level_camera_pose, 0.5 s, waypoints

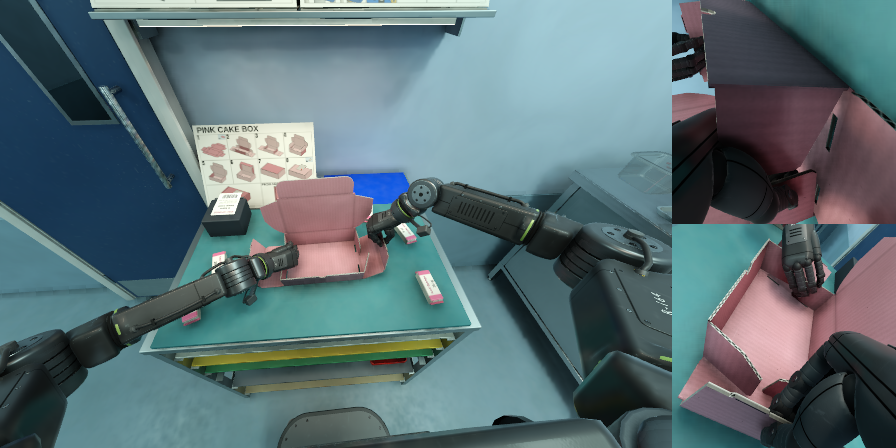R 117 498 400, 5 100 -1, -99 5 12, 0, tips 10 21 103, 16 29 100, 4 32 102, -9 35 100, -23 39 91. L -144 552 399, -13 62 77, -99 0 -17, 0, tips 7 -32 103, 17 -42 104, 4 -42 105, -11 -42 101, -23 -42 91. Base. Head -5 46. Camera 1450, 0 72 69, 100 0 0
R529624350505600499401505512000t500500500i500500500m500500500r500500500l500500500 L464638350487562577401500483000t500500500i500500500m500500500r500500500l500500500 B500500500 E500500

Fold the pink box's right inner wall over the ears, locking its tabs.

R525622350508600499401508512000t507534485i498489492m501492494r501496498 L460637350488562578401500484000t512462476i499518490m501512493r500503499 E499500
